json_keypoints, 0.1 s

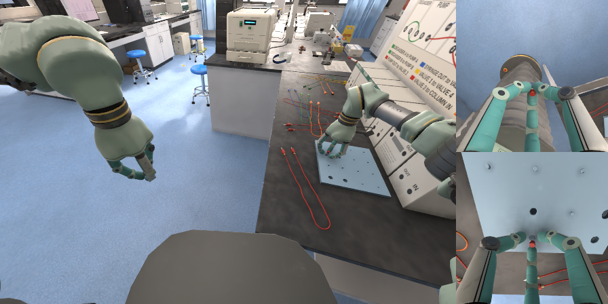R 608 -384 851, 0 0 -100, -76 65 0, 23, tips 0 -20 147, 17 10 146, -17 10 146. L 332 208 1027, 0 0 -100, 99 -12 0, 5, tips 0 11 146, 8 -5 147, -9 -5 146. Base. Head 3 45. Camera 107 4 1334, 70 4 -71, 5 -100 0
{"right": {"points": [608.2, -383.5, 970.6, 624.5, -397.6, 850.6, 591.6, -369.6, 850.6], "thumb": [0.0, -19.6, 146.5], "index": [17.1, 9.7, 146.2], "middle": [-16.9, 9.7, 146.5]}, "left": {"points": [331.2, 208.1, 1147.3, 344.0, 206.8, 1027.4, 319.4, 209.7, 1027.3], "thumb": [0.0, 10.8, 146.0], "index": [8.3, -4.7, 146.6], "middle": [-9.4, -5.3, 146.5]}, "base": [0.0, 0.0, 0.000], "head": [0.053, 0.785]}

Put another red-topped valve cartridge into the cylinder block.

{"right": {"points": [608.0, -383.7, 970.6, 621.0, -394.8, 850.6, 595.0, -372.6, 850.6], "thumb": [0.0, -14.6, 146.5], "index": [13.1, 7.7, 146.2], "middle": [-12.9, 7.7, 146.5]}, "left": {"points": [331.2, 207.9, 1147.3, 341.7, 207.0, 1027.4, 321.8, 209.3, 1027.3], "thumb": [-1.0, 2.6, 141.9], "index": [-2.5, 1.2, 140.6], "middle": [1.2, 1.6, 139.8]}, "base": [0.0, -0.2, 0.000]}
